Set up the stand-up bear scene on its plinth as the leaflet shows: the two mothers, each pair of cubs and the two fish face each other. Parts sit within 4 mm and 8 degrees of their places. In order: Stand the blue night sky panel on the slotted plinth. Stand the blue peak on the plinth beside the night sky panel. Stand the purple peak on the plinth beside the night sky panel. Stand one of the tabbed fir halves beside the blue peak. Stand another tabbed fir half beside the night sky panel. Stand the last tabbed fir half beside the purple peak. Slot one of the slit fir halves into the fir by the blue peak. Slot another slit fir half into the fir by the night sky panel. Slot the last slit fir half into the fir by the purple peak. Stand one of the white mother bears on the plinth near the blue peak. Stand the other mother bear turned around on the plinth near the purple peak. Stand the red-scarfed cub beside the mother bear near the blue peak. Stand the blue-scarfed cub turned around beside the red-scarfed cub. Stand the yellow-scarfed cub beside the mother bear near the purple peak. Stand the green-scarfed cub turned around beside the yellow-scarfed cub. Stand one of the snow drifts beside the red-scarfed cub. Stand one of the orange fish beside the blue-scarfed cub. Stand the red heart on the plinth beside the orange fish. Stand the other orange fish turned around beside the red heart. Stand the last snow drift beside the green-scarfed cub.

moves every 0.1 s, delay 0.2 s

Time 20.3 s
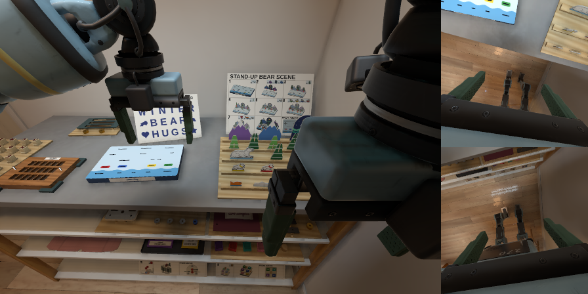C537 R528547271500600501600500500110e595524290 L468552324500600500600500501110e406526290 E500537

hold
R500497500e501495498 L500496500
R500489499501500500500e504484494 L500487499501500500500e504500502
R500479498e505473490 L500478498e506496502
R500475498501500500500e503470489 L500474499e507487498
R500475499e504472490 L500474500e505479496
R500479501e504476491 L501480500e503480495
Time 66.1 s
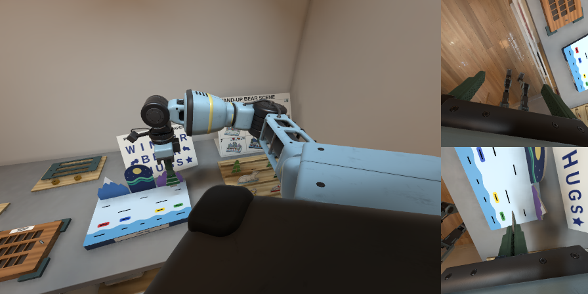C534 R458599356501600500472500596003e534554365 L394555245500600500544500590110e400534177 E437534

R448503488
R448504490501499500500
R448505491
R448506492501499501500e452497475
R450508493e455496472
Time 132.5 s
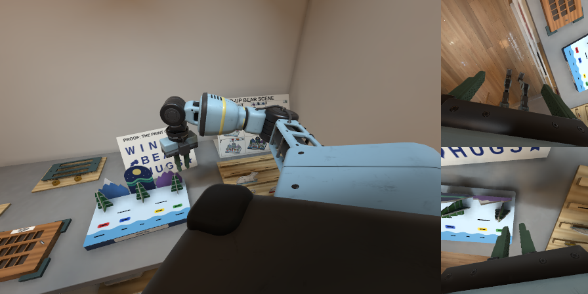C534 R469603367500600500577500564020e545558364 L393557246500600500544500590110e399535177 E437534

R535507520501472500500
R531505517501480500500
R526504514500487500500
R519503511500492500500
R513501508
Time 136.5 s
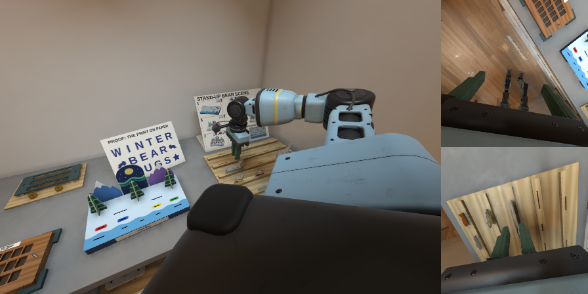C534 R517612394500600500460500592020e580542352 L393556246500600500544500590110e399535177 E437534

hold
hold
R499508500
R499516501
R500522501
R500523501
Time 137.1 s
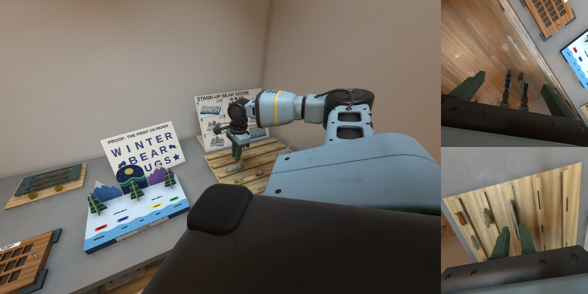C534 R517614394500600500458500591020e580542352 L393556246500600500544500590110e399535177 E437534

R500519500
R500513500
R500508500
R500504500
hold
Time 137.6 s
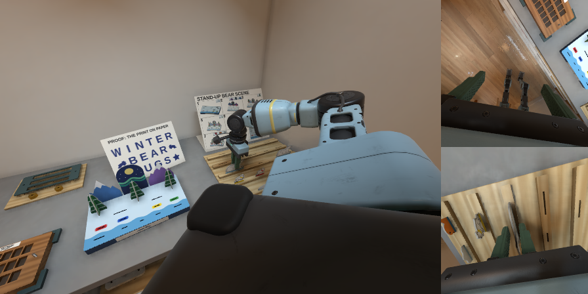C534 R517624394500600500458500591020e577544354 L393556246500600500544500590110e399535177 E437534

R500500500
R500500500500500500481
hold
hold
hold
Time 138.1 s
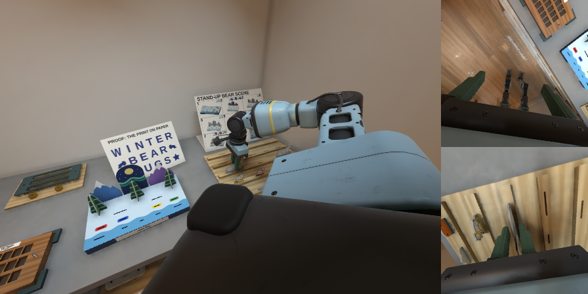C534 R517626394500600500458500591020e577544354 L393556246500600500544500590110e399535177 E437534

R500499500
R500492500
R499484500
R492478496
R484475491500499500500
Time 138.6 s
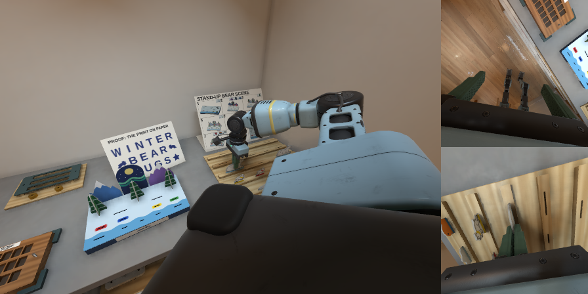C534 R517624394500600500458500591003e578544354 L393557246500600500544500590110e399535177 E437534

R471478485
R460484479500499499500
R454488476
R452491475500499500500
R452493475
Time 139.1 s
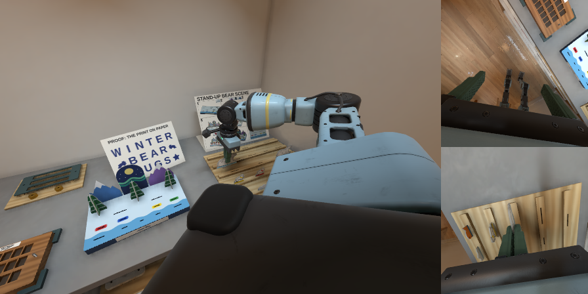C534 R505613388500600500457500590003e574546356 L393556246500600500544500590110e399535177 E437534

R452494474499499500500
R452496475500498500500e458516511
R451497475
R451497475500499500500
R452499474
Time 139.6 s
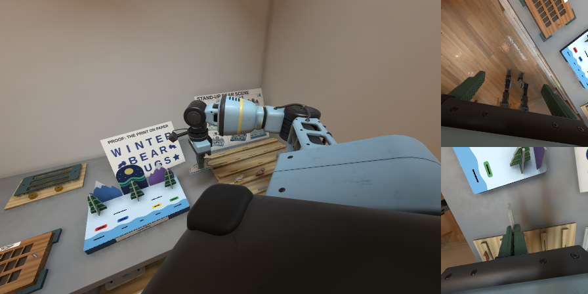C534 R481609375500600500456500590003e555556363 L393556246500600500544500590110e399535177 E437534

R452500475500499500500
R451500475
R452501475500499501500
R451502475500498501500
R452505475e451504487
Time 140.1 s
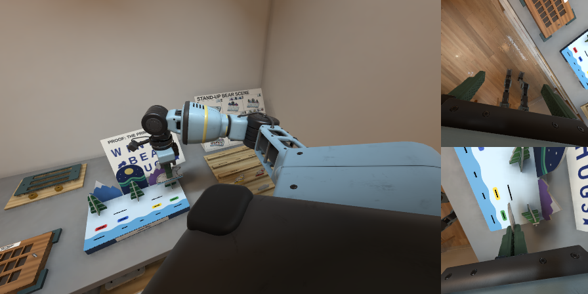C534 R452608360501600500454500589003e528564363 L393556246500600500544500590110e399534177 E437534

R452506475e452502484
R454507476500499500500
R458509478
R466512482501499501500
R474514487
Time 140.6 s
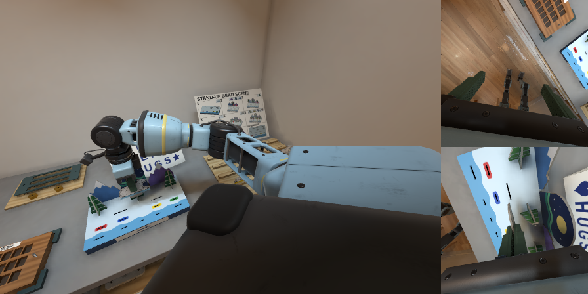C534 R425611346501600500452501588003e501567355 L393557246500600500544500590110e399535177 E437534

R485514493
R494513497
R498509499
hold
hold
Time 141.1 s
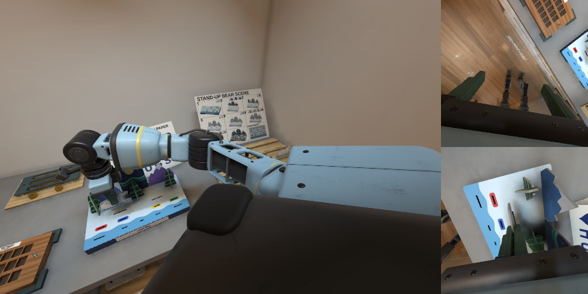C534 R413618340500600500452500588003e490570348 L393557246500600500544500590110e399535177 E437534

hold
R500501500
R501503501
R501505501
R500506500
R500506500
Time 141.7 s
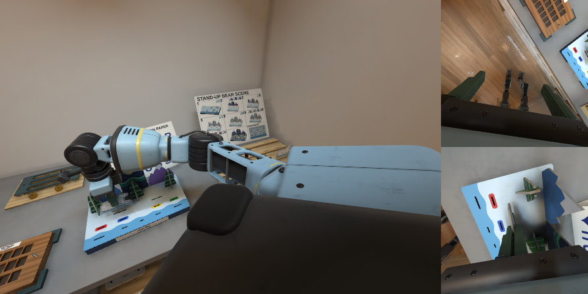C534 R413620340500600500452500588003e490570348 L393557246500600500544500590110e399535177 E437534

R500506500
R500505500
R500505500
R500506500
R500507500
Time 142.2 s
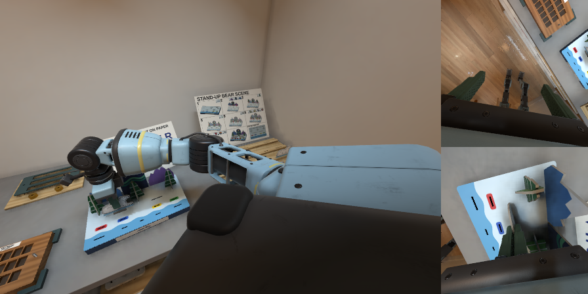C534 R413623340500600500452500587003e490572348 L393557246500600500544500590110e399535177 E437534

R500506500
hold
hold
hold
R500500500
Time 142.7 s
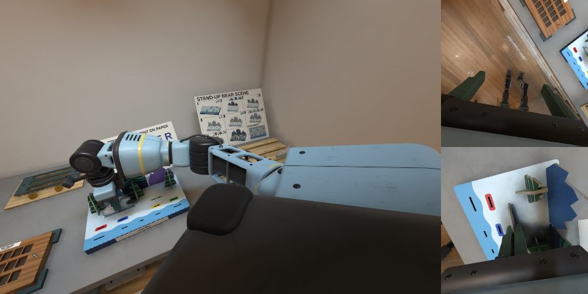C534 R413625340499600500452499587003e490573348 L393557246500600500544500590110e399535177 E437534

hold
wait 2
R499500500500500500517
hold
hold
R500500500
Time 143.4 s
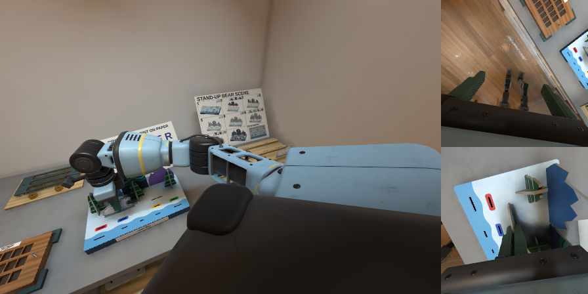C534 R413625340500600500452500587008e490573347 L393557246500600500544500590110e399535177 E437534

R500498500
R501492500
R501484501499501499500
R502475501
R509472504500505500500
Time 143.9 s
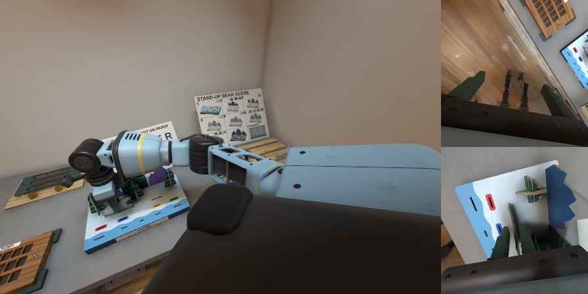C534 R413623340500600500452500587020e490572348 L393557246500600500544500590110e399535177 E437534

R525475513500514500500
R541482520500522500500
R550487524500526500500
R553491526500529499500
R553493526499530499500e553493518
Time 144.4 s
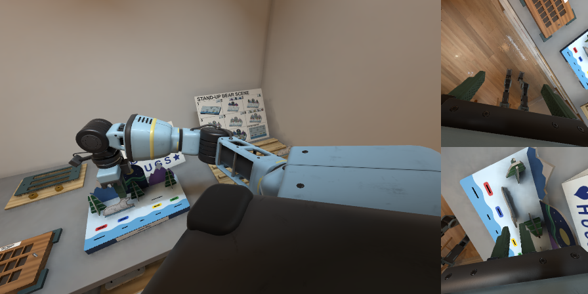C534 R423611345500600500470500595020e499568354 L393557246500600500544500590110e399535177 E437534

R554494527499530499500
R555495527499530499500
R554496527499529500500
R554496527500529500500
R554497527500530499500
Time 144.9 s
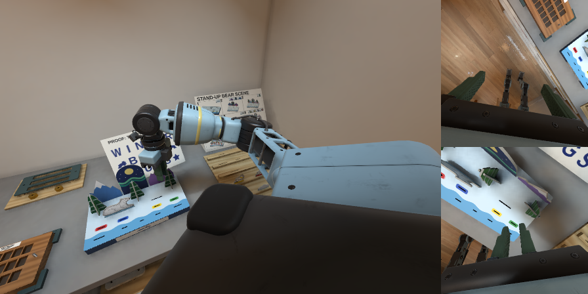C534 R453606360500600500526500597020e529565363 L393557246500600500544500590110e399535177 E437534

R553498526499530499500
R553498526499529500500
R554498527500529500500
R554498527500530500500
R553499526499530500500
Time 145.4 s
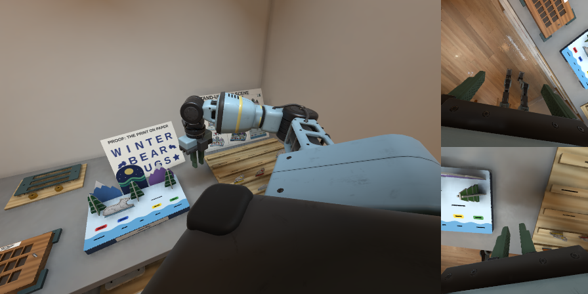C534 R482605375500600500573501568020e558555362 L393557246500600500544500590110e399535177 E437534

R553500527499529500500
R554500527500529499500e529481482
R553500527500529499500
R553501527500530500500
R554502527500530500500
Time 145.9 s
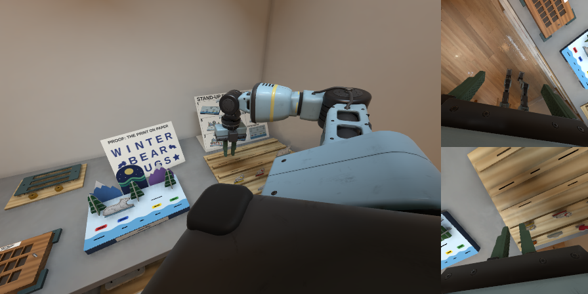C534 R509604388500600500597501523020e579541352 L393557246500600500544500590110e399535177 E437534

R554502527500529500500
R554502527500529500500
R553503527500529500500
R553504527500529499500
R553505527500529499500e502505499
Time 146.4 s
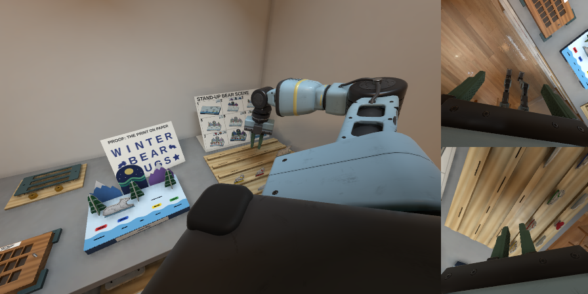C534 R542605405499600500592501462020e588534345 L393557246500600500544500590110e399535177 E437534

R550506525500528500500
R545508523500525500500
R538509519500521499500
R530510516501517499500
R522511512501512500500
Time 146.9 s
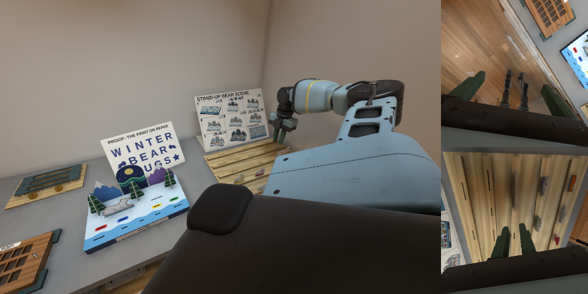C534 R569608419499600500560500420020e588537346 L393557246500600500544500590110e399535177 E437534

R513512507500507500500
R506510503500503500500
R502505501
hold
R500500500500500499500
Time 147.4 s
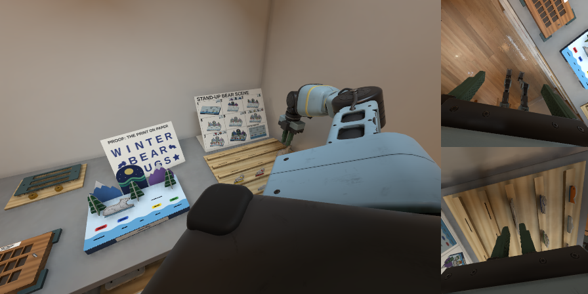C534 R580613424499600500543500410020e584541349 L393557246500600500544500590110e399535177 E437534

hold
hold
R500508498500501500500
R501515496
R501520497
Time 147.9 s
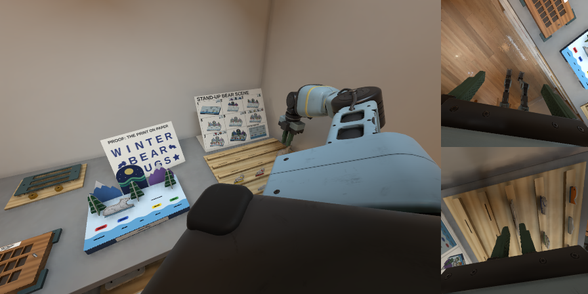C534 R580614424500600500542500409020e584541349 L393557246500600500544500590110e399535177 E437534

R501521500
R500517501
R500511500
R500507499
R500504500500500500481
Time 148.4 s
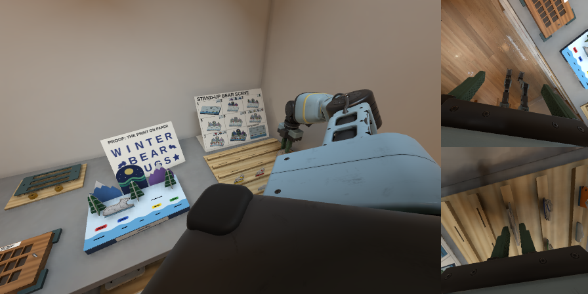C534 R581624423500600500542500409020e583543350 L393557246500600500544500590110e399535177 E437534

hold
hold
hold
R500499500
R500492500
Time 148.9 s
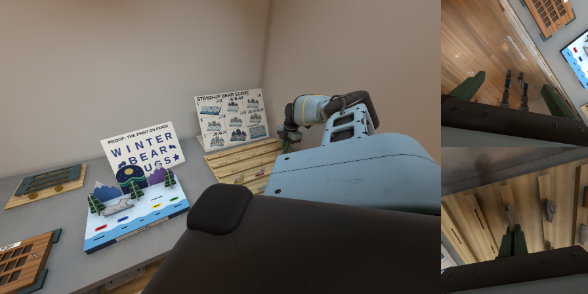C534 R581626423500600500542500409003e582544351 L393557246500600500544500590110e399535177 E437534

R499485499
R493479494500495500500
R485477487500488500500
R473479477500480500500
R462484469500472501500
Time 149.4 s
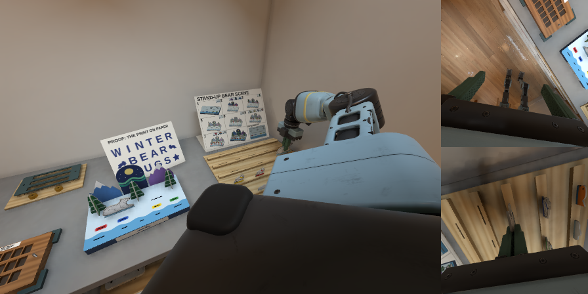C534 R579620422500600500544500410003e585541349 L393557246500600500544500590110e399535177 E437534

R454489465500467501500
R451492464500465500500
R448494464499464500500e505496494
R448495465499463500500e501501499
R447496467500463500500e497503504
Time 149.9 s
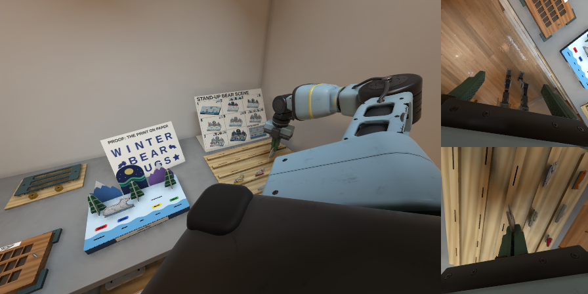C534 R559612406500600501584500445003e592532341 L393557246500600500544500590110e399535177 E437534

R446497468500463501500e492506509
R445497468499463501500e488509513
R446498469499464500500e484513517
R445498472500464500500
R444500473500463500500
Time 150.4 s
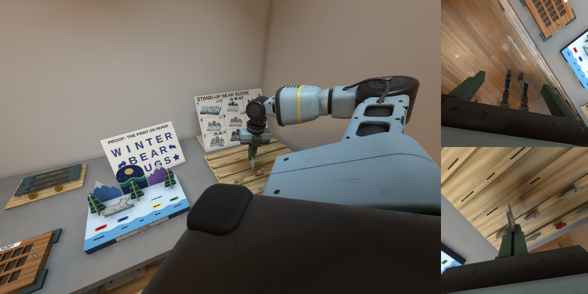C534 R529609388500600500599500513003e590534343 L393557246500600500544500590110e399535177 E437534

R444501474500463500500
R443500475500464500500
R442501476500463500500
R442503478500463501500
R441503480500464501500
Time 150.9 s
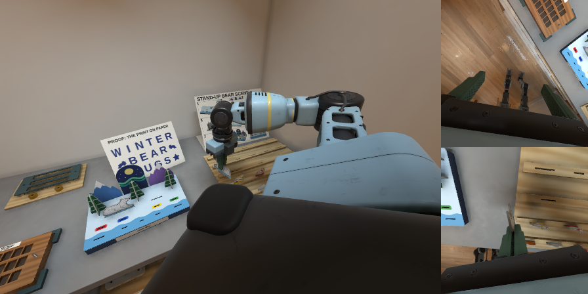C534 R498609373500600500568500574003e573546356 L393557246500600500544500590110e399535177 E437534

R441504481501464500500e442528512
R442505482501464500500
R442506484500465501500
R446508486500468501500
R453509489501472500500
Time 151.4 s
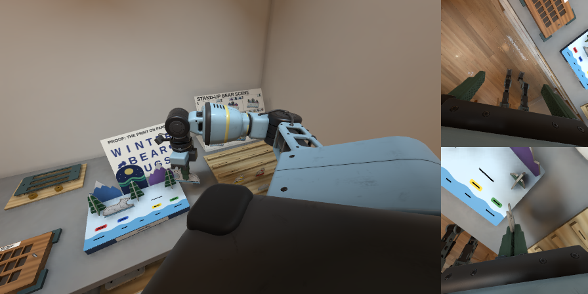C534 R466611361500600500504500600003e543562364 L393557246500600500544500590110e399535177 E437534

R462511491501477500500
R471512493501483501500
R483514497500490501500
R493514499500495501500
R498509500
